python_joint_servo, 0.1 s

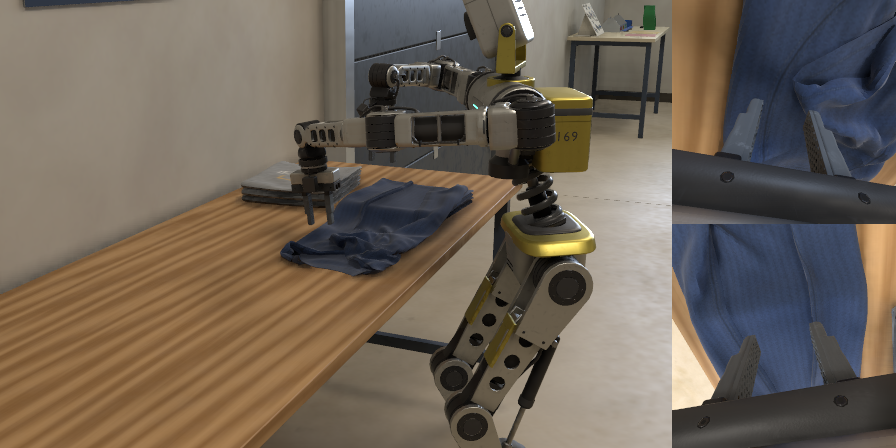R joints 98 83 -90 136 -84 95 -10, 293 -298 983, 0 0 -100, 89 -46 0, 48. L joints 84 -19 -101 41 -83 86 -53, 459 -118 870, -11 5 -99, -91 39 12, 40. Torso joints 402. Base. Camera 499 1877 1457, -4 -96 -29, -100 4 -1
right.servo_j([1.717, 1.453, -1.572, 2.375, -1.459, 1.656, -0.167])
right.gripper.move(0.048)
left.servo_j([1.474, -0.326, -1.759, 0.724, -1.444, 1.498, -0.928])
left.gripper.move(0.040)
torso.move(0.402)
base.move(0.000, 0.000, 0.000)

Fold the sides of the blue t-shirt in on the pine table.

left.servo_j([1.527, -0.261, -1.737, 0.828, -1.435, 1.512, -0.901])
left.gripper.move(0.060)
